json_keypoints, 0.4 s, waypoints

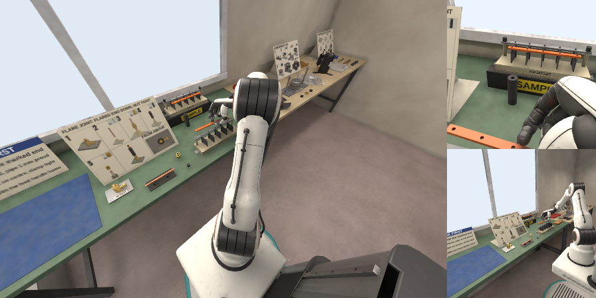R 572 -311 114, 6 52 -85, 100 -8 2, 1, tips 25 49 155, 26 78 157, 10 64 89, -14 61 80, -32 59 73. Base. Head -41 48. Camera 1 103 669, 50 -44 -74, -66 -76 0
{"arm": {"points": [564.6, -373.8, 216.3, 561.5, -310.5, 113.9, 582.2, -312.2, 114.3], "thumb": [25.1, 48.8, 154.8], "index": [26.2, 77.9, 157.0], "middle": [9.6, 63.8, 89.2], "ring": [-14.3, 60.5, 79.8], "little": [-31.6, 59.4, 72.5]}, "base": [0.0, 0.0, 0.000], "head": [-0.714, 0.839]}

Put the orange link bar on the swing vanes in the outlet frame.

{"arm": {"points": [520.1, -386.1, 201.4, 511.2, -324.0, 98.6, 531.7, -324.8, 98.4], "thumb": [26.1, 57.3, 150.9], "index": [27.4, 70.4, 153.0], "middle": [9.6, 63.8, 89.0], "ring": [-14.4, 61.3, 79.1], "little": [-31.0, 59.2, 72.6]}, "head": [-0.713, 0.839]}
